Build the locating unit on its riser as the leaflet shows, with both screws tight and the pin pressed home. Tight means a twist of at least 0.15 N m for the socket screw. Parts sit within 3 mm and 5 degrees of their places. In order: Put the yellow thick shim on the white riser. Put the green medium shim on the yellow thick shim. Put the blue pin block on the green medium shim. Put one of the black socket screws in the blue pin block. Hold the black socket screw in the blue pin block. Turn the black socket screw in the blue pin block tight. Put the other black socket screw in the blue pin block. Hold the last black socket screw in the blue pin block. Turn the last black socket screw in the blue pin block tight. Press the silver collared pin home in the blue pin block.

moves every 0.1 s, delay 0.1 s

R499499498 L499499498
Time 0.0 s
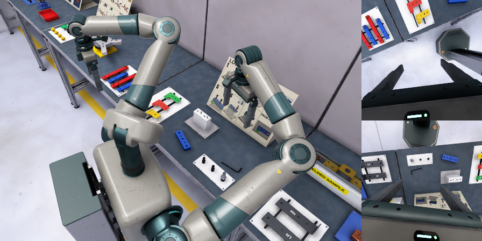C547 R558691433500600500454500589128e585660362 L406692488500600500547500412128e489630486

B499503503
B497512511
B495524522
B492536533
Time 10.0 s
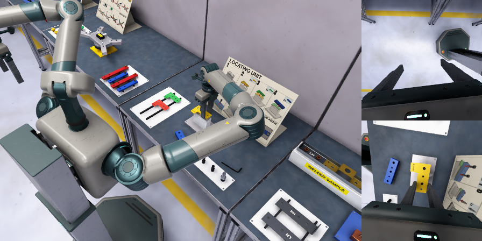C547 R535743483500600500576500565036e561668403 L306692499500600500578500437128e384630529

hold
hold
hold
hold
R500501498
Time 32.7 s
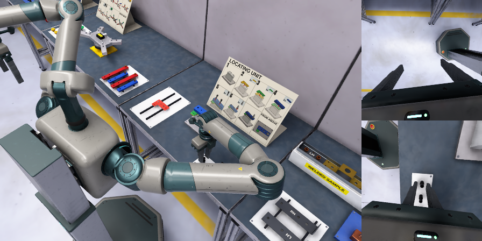C547 R530760428500600500580500560030e567678353 L306692499500600500578500437128e384630530

hold
R499499500500500500470
hold
hold
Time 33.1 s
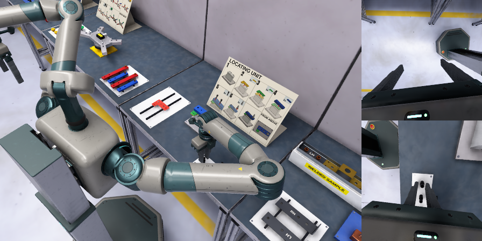C547 R530760428500600500580500560012e567678354 L306692499500600500578500437128e384630530

R500500499
R500496499e499495500
R500489499
R500480499
R500471499
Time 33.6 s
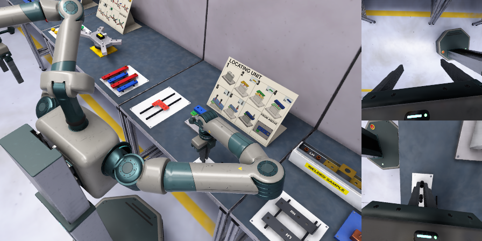C547 R530758428500600500580500560012e567676353 L307692499500600500578500437128e384630529

R501467499
R500468499
R500476499
R499486499
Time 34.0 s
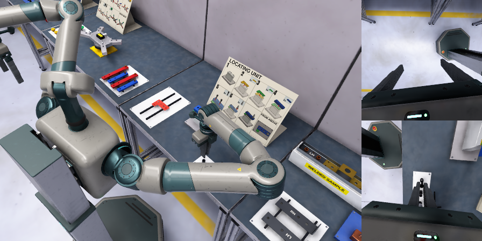C547 R530748428500600500580500560012e566672351 L306692499500600500578500437128e384630529

hold
hold
hold
R499494514500489500500e501491517
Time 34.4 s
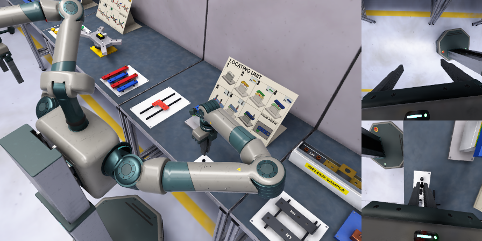C547 R530746428500600500580500560012e566672351 L307692499500600500578500437128e384630529

R498488529500476499500e501485533
R496481545500458499500e501481550
R495479552500446499500e500484555
R494478554500438499500e498487555
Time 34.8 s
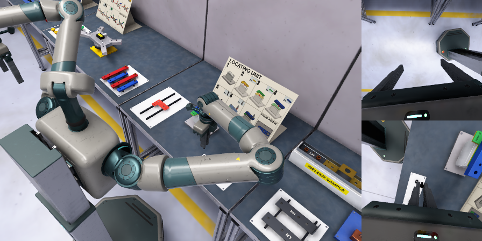C547 R530741441501600500549500587012e566666365 L307692499500600500578500437128e384630529

R494480551500435499500e496490552
R495482549500434499500e495494549
R495483548500434499500e494496548
R496485547500434498500e494499547
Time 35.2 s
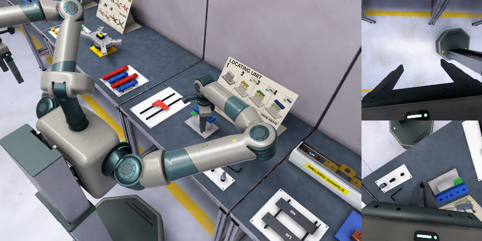C547 R528734458501600499474501597012e564663382 L306692499500600500578500437128e384630529

R496485548500434498500e492500546
R496485549499433498500e490501548
R496486551499434498500e487502550
R495488554499436498500e485503552
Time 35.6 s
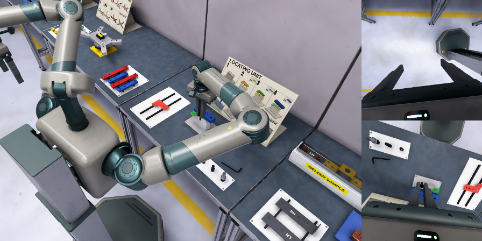C547 R527729476503600500413503550012e561663399 L306692499500600500578500437128e384630529

R495491555499441498500e483505551
R496497549499453499500e484507545
R497503538500466499500
R499504523500481499500
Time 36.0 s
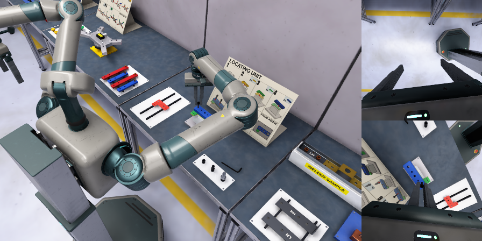C547 R525728493504600500400504492012e555665415 L306692499500600500578500437128e384630529

hold
hold
hold
R500499498501500500500
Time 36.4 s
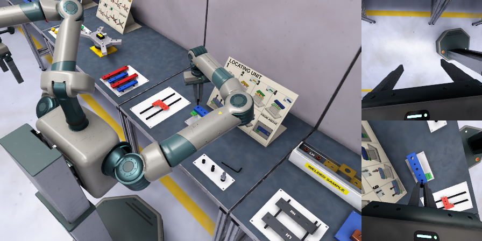C547 R525729496505600501401505485012e555666417 L306692499500600500578500437128e384630529

hold
hold
R501500496
R502501495
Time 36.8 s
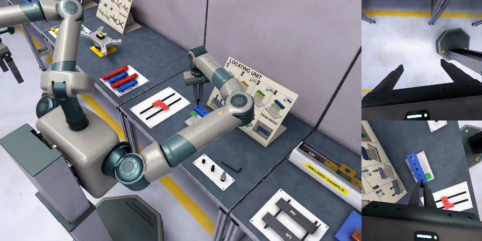C547 R525729496504600501401505484012e555666416 L306692499500600500578500437128e384630529

R502505495
R502509497
R501513498
R501514498
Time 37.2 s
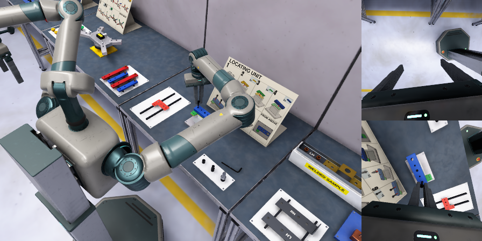C547 R526732495504600501401505485012e556667416 L306692499500600500578500437128e384630529

R500510498
R500505498
hold
hold
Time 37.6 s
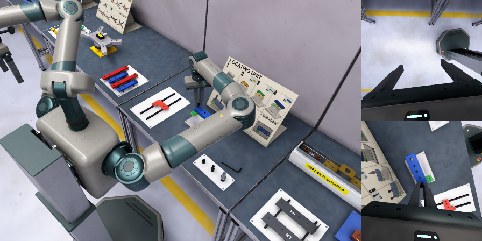C547 R526734495504600501401505485012e556669416 L306692499500600500578500437128e384630529

hold
R500502499500500501500
R500505499500500502500
R499507499
R499508499500500502500
R499508499499500502500
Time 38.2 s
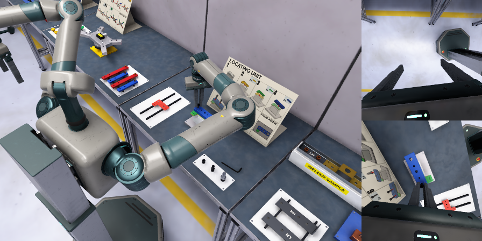C547 R525736495503600501401503485012e557671416 L306692499500600500578500437128e384630529

R499507498499504503500
R499505498500523502500
R500502498501545501500e499495499
R500501498500562500500e498491500
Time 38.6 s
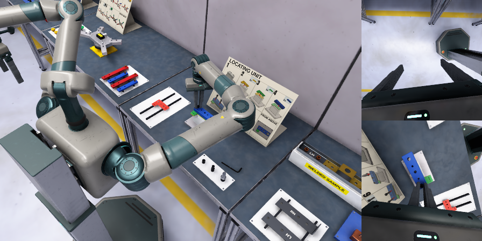C547 R525738495500600500400500498012e557672415 L306692499500600500578500437128e384630529

R500501498500569501500e497490500
R500501498500572501500e497491501
R501500498500573501500e497491500
R501500498500574500500e497490501
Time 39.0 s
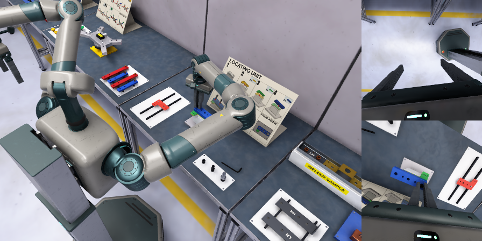C547 R525739495500600501429500571012e556668415 L306692499500600500578500437128e384630529

R501501498500574500500e497490501
R501500498500573500500e497489501
R501500497500572500500e496489500
R501501497500572500500e496488500
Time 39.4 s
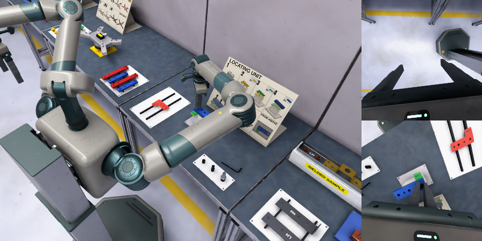C547 R525739495500600500509500600012e555664415 L306692499500600500578500437128e384630529

R500501497500573500500e495488501
R500501497500573500500e495487501
R500501497500574500500e494487501
R500501497500574500500e493486502
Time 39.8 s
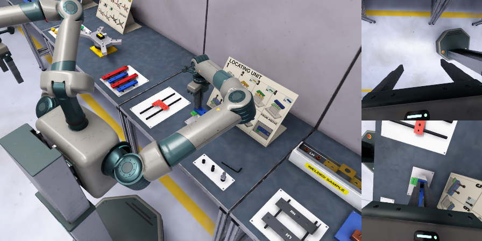C547 R525739494500600500581500558012e553659415 L306692499500600500578500437128e384630529

R500501497500574500500e493485502
R500501497500574500500e492485503
R500501497500574501500e491484503
R500501497500574501500
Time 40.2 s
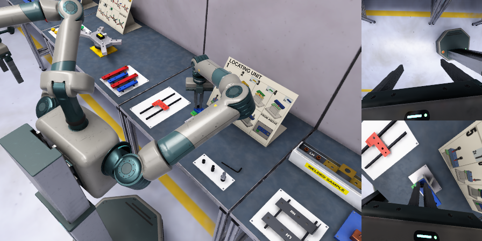C547 R525739494500600501597500474012e551653415 L306692499500600500578500437128e384630529

R499501497500573500500
R499501498499573500500
R499501498499574500500e486481507
R500501498499574501500e485480507
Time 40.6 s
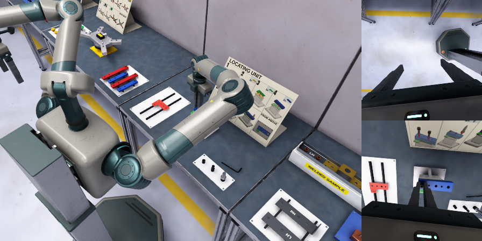C547 R525739495500600501542501409012e547647415 L306692499500600500578500437128e384630529

R500501498499574500500
R500501498499574500500
R500501499499573500500
R500501499500556500500
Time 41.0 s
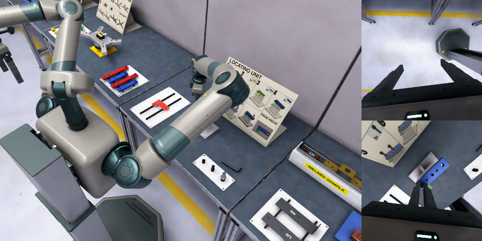C547 R525739495500600501457500410012e541639417 L306692499500600500578500437128e384630529

R500501499500533500500
hold
hold
hold
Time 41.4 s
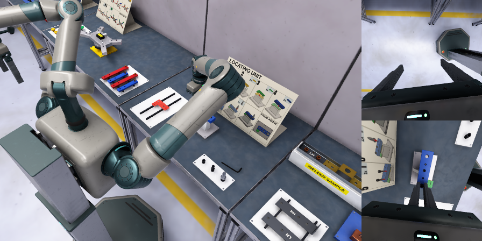C547 R525739495500600500425500434012e539637418 L306692499500600500578500437128e384630529

R500498498500475500515
R500496498500451500510e520524495
R500496498500432500500e525531493
R501497498500428500500
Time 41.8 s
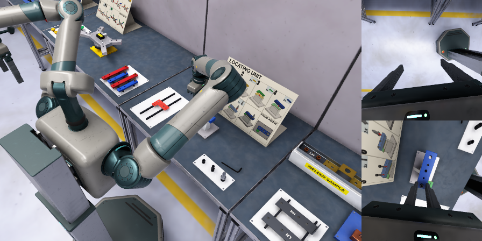C547 R525738495500600500451500413022e544642416 L306692499500600499578500437128e384630529

R501498498500428500500
R500498498500428500500
R499499499501428500500
R500500499501428500500e510519499
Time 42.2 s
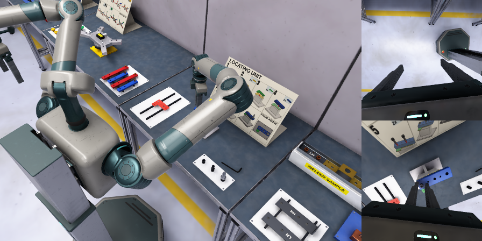C547 R525738494500600500534500406022e549650415 L306692499500600500578500437128e384630529

R500500499500428500500e508518500
R500499498500427500500e507517501
R500499499500427500500e508518501
R500499499500427500500e507517501
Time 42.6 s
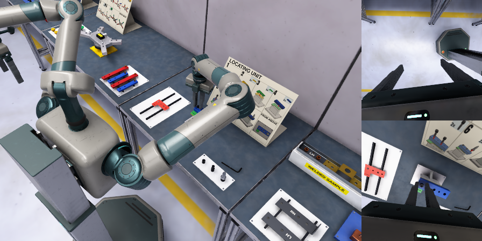C547 R525738494500600500594500465022e552656415 L306692499500600500578500437128e384630529

R500500499500428500500e506517501
R500500499500428500500e505516501
R500499499500428500500e505516501
R500499499500428500500e505515502
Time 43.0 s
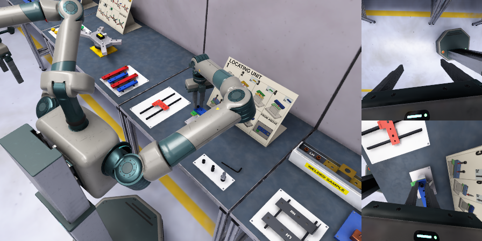C547 R525738494500600500588500548022e554661415 L306692499500600500578500437128e384630529

R500499498500428500500e505515502
R500499499500427500500e504514502
R500500499500427500500e503514502
R500500499500427500500e503513502
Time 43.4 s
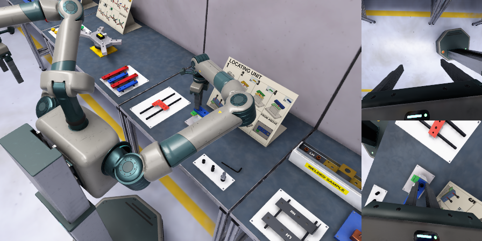C547 R525738494500600500521500598022e556666415 L306692499500600500578500437128e384630529

R500499499500428500500e503513502
R500499498500428500500e502512502
R499499499500428500500e502512503
R499500499500427500500e501512503
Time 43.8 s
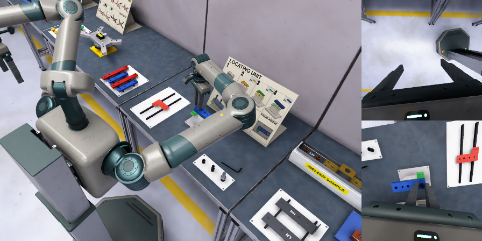C547 R525738495500600500439500580022e557670415 L306692499500600500578500437128e384630529

R500499499500427500500e501511503
R500500499500431500500e501511503
R500499499500452500500
R500499499500475500478
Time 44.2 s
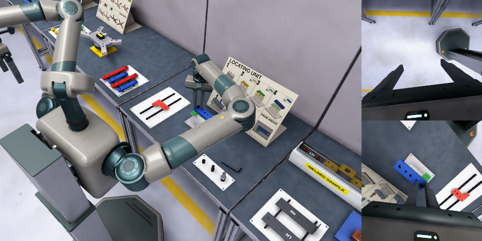C547 R525738495500600500400500508022e557673416 L306692499500600500578500437128e384630529

R500499498500494499500
R500499498500505499500
R500499498500526500500
R500499498500548500500
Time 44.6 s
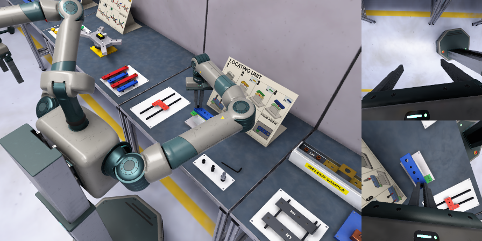C547 R525738495500600500400500499012e557673416 L306692499500600500578500437128e384630529

R499500498500564500500e498492500
R499500498500570500500e497490500
R499500498500571500500e497489500
R499499498500572500500e497491501
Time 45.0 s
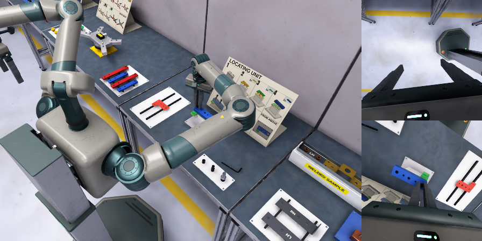C547 R525738495500600500425500566012e556670415 L306692499500600500578500437128e384630529

R499499499500572500500e497491501
R500499499500572501500e497490501
R500499498500572501500
R500499498500572500500
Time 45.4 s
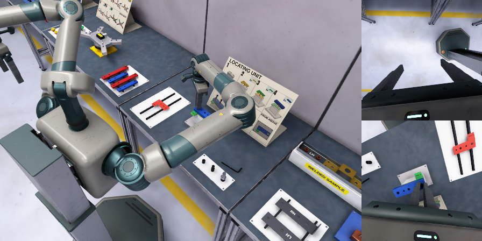C547 R525738495500600500500500600012e556666415 L306692499500600500578500437128e384630529

R500499498500572500500
R500499498500571500500e495488501
R500500498500571500500e495486500
R500500499500572500500e494485501
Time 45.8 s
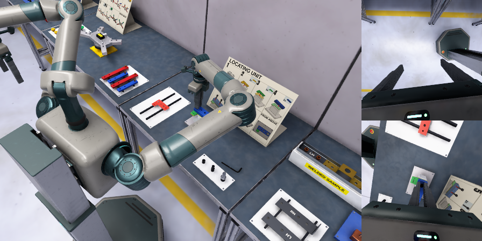C547 R525738495500600500575500566012e554661415 L306692499500600499578500437128e384630529

R500500499500572500500
R500500499500572500500
R500500499500572500500
R500500499500572500500e492484502
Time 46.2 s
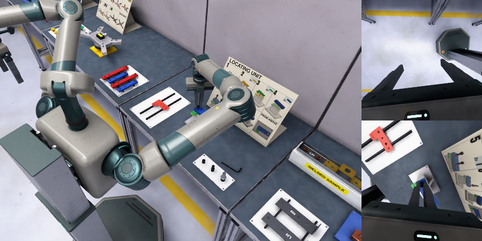C547 R525738495500600500599500486012e552657415 L306692499500600500578500437128e384630529

R500500499500572500500
R500499499500573500500
R500499499500574500500
R500500498500575500500e488481504
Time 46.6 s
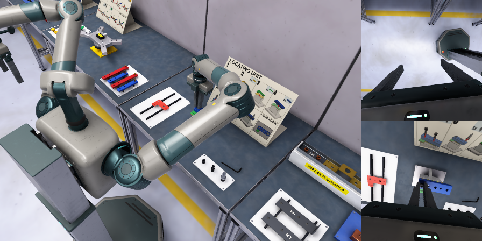C547 R525738495499600500554501416012e550651415 L306692499500600500578500437128e384630529

R500500498500575500500
R500500498500576500500
R500500498499576500500
R500500499499575500500
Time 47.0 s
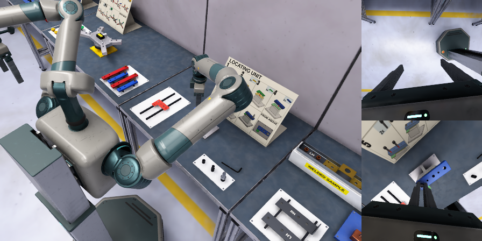C547 R525738495500600501468501405012e545644416 L306692499500600500578500437128e384630529

R500500499499568500500e482480508
R500499499500546500500
hold
hold
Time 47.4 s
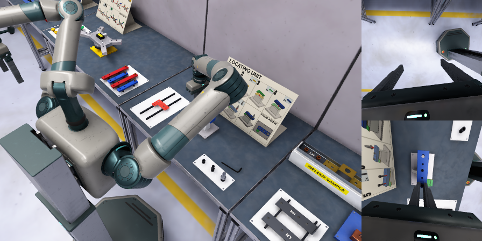C547 R525738495500600500413500450011e540638417 L306692499500600500578500437128e384630529

hold
hold
R500499499500475500515
R500499498500450500511
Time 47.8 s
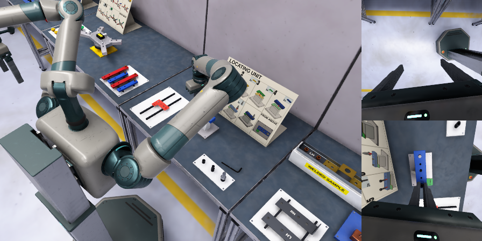C547 R525738495500600500413500451011e541638417 L306692499500600500578500437128e384630529

R500499498500431500500
R501500498501426500500
R501500498501425500500
R501500499501424500500e513522499
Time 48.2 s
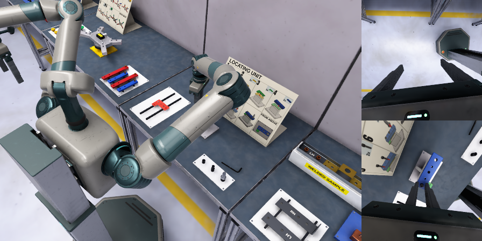C547 R525738495500600500472500404022e547646415 L306692499500600499578500437128e384630529

R500499499500424500500
R500499499500425500500
R500499499500426500500
R500500499501427500500e508518500
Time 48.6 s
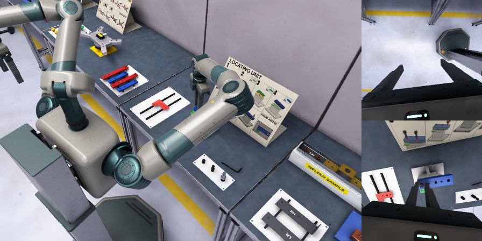C547 R525738495500600500558500418022e551653415 L306692499500600500578500437128e384630529

R500500498501428500500
R500499498501428500500
R500499498500428500500
R500499499500428499500e505515502
